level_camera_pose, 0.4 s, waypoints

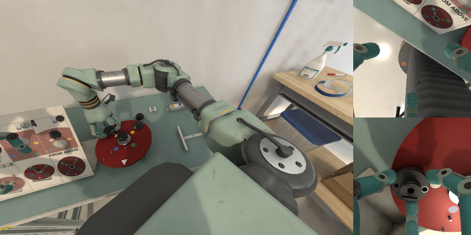R -305 431 325, 0 100 0, 67 0 -75, 44, tips 0 -32 146, 25 14 147, -26 15 146. L -415 292 95, 0 100 0, 16 0 99, 94, tips 0 55 147, 48 -27 147, -48 -27 146. Base. Camera 531, 0 73 68, 100 0 0
R424608331500600500567500425044t500500500i500500500m500500500 L396573274500600500516500599094t500500500i500500500m500500500 B500500500

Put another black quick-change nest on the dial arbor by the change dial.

R424609331500600500567500425029t500516494i483487492m517488492 Lm499500500
